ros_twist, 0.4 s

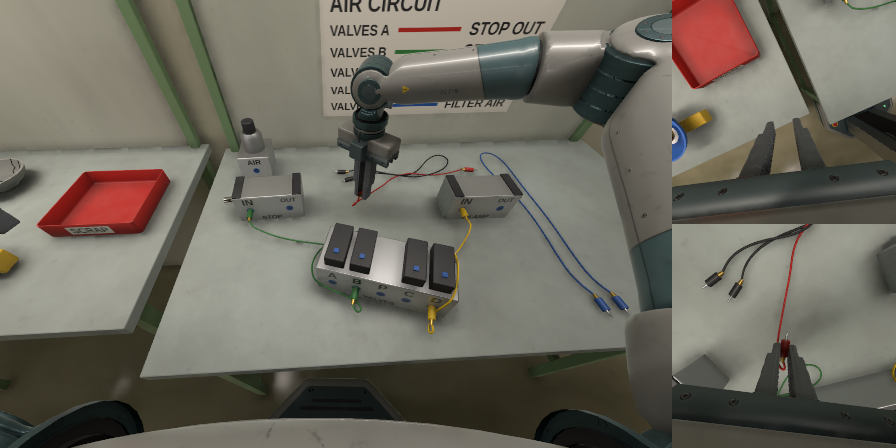R 599 -57 877, 0 -1 -100, -62 -78 1, 12. L 345 478 1057, 0 0 -100, -24 -97 0, 29. Base. Camera 131 3 1319, 63 1 -77, 2 -100 0

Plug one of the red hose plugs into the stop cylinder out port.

right_twist: {linear: {x: -0.119, y: 0.203, z: 0.001}, angular: {x: 0.01, y: -0.02, z: 0.67}}
right_gripper: {position: 0.000}
left_twist: {linear: {x: 0.000, y: 0.000, z: 0.000}, angular: {x: 0.00, y: 0.00, z: 0.00}}
left_gripper: {position: 0.029}
cmd_vel: {linear: {x: 0.000, y: 0.000}, angular: {z: 0.000}}
